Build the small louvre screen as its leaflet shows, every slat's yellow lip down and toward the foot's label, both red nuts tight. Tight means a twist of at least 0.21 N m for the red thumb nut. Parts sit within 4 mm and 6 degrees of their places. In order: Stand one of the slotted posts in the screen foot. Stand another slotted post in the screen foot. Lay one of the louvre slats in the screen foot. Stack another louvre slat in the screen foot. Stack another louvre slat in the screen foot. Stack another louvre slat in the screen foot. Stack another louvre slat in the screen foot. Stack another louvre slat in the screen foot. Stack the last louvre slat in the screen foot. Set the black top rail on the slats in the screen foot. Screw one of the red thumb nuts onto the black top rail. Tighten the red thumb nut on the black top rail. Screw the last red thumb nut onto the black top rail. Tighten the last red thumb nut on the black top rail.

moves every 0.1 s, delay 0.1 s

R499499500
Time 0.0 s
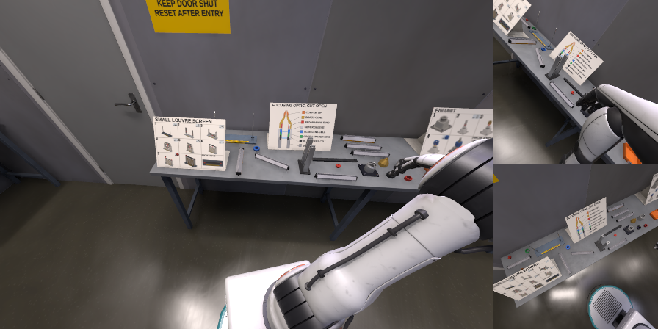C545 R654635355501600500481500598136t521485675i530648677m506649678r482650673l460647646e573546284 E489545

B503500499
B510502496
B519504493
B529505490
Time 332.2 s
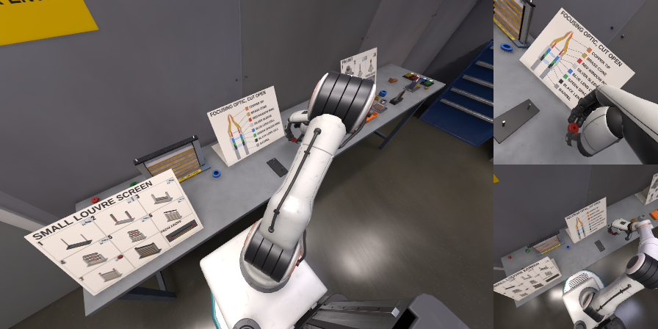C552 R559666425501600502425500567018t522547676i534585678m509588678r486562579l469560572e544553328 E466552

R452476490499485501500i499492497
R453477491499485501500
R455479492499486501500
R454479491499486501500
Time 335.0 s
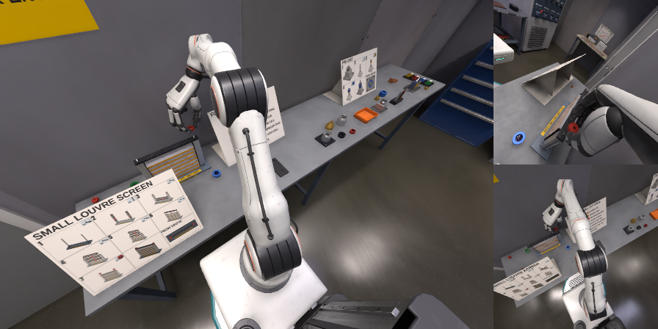C552 R437628401499600500425500433018t522547676i534585677m508587678r486562579l469560572e495552331 E466552

R501501499
hold
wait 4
R502499499
hold
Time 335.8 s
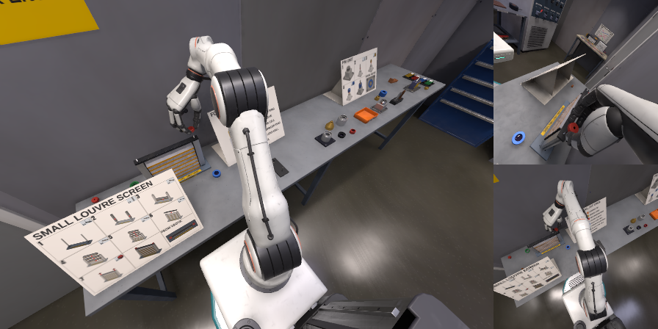C552 R437628401499600500425499434018t522547676i534585677m508587678r486562579l469560572e495552331 E466552

hold
hold
R501500499
R502501499
R502503499
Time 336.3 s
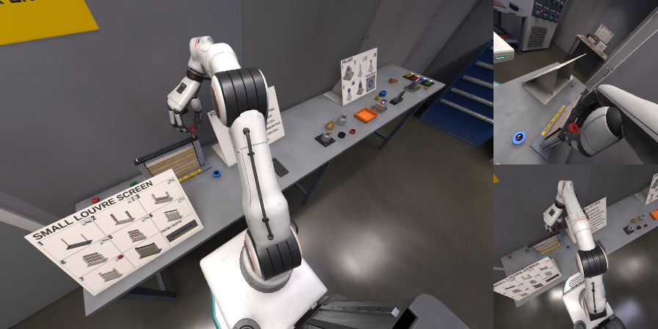C552 R438629401499600500425499434018t522547676i534585677m508587678r486562579l469560572e496551331 E466552

R502504499
R502506499
R502506499
R501506499
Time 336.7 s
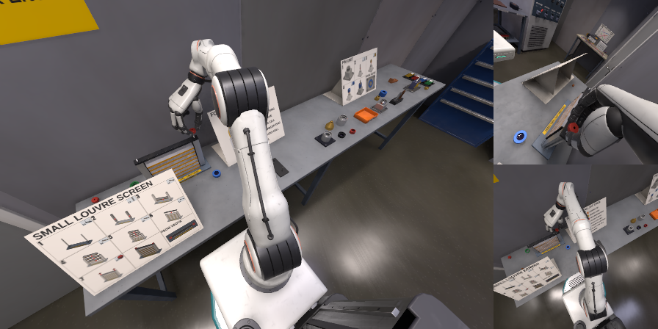C552 R439631401499600500425499434018t522547676i534585677m508587678r486562579l469560572e496552331 E466552

R500505499
R500504499
hold
hold
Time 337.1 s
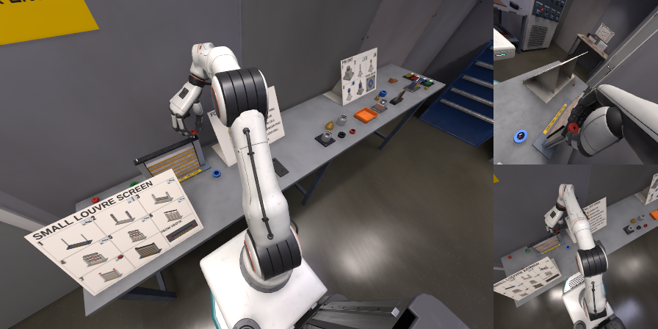C552 R438633401499600500425499434018t522547676i534585677m508587678r486562579l469560572e495552331 E466552

R501499499
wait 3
R500500499
hold
R501501499
hold
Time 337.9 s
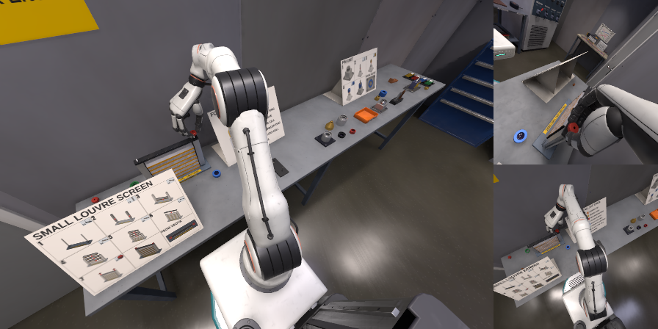C552 R438634401499600500425499434018t522547676i534585677m508587678r486562579l469560572e495552331 E466552

R501500499
R500500499
R500501499
hold
hold
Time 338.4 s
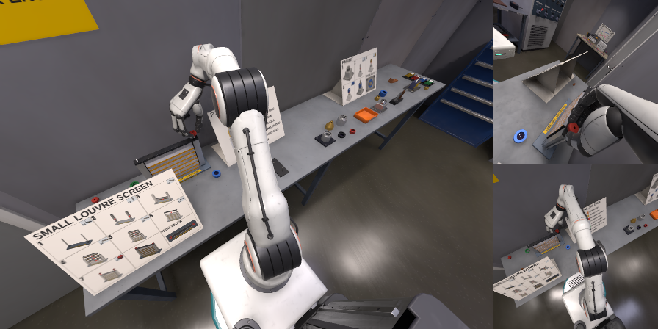C552 R438634401499600500425499434018t522547676i534585677m508587678r486562579l469560572e495552332 E466552

hold
R501501499500502500500
R501501499500505500500
R500501499500508500500
R500501499500512500500
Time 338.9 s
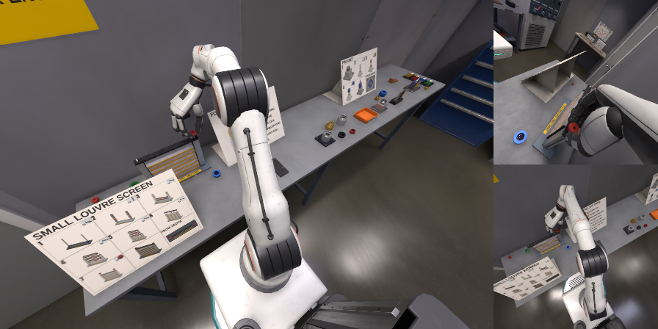C552 R438634401499600500423499436018t521546676i534585677m508587677r486562579l469560572e496551331 E466552

R500501499501516500500
R500501499501518500500
R501501498501518500500
R502499498501518501500
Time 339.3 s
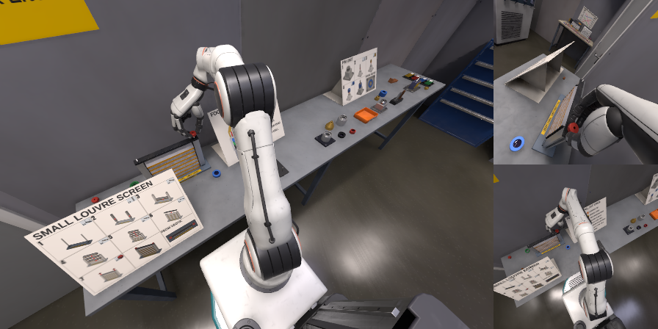C552 R438635401500600500409500458018t521546676i534585677m508587677r486562579l469560572e499546324 E466552

R502498498501519501500
R502499498501519501500
R502499498501519500500
R501498498501518500500
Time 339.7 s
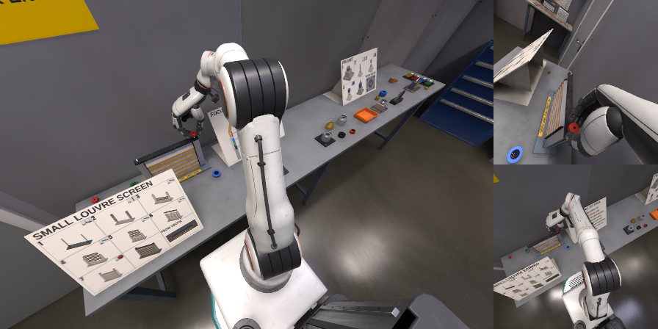C552 R438635401500600500402500482018t521547676i534585677m508588678r486562579l469560572e502542318 E466552

R501498498501518500500
R501498499501518501500
R501499499501519501500
R501499499501519500500
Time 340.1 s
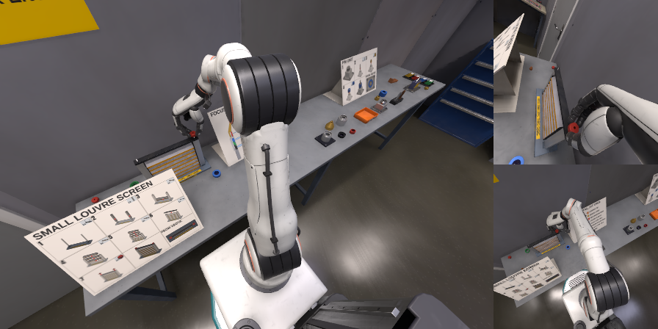C552 R438635401500600500400500510018t521547676i534585677m508588678r486562579l469560572e504538310 E466552

R501498498501518500500
R501498498501518500500
R501498498501518500500
R501498498501518500500
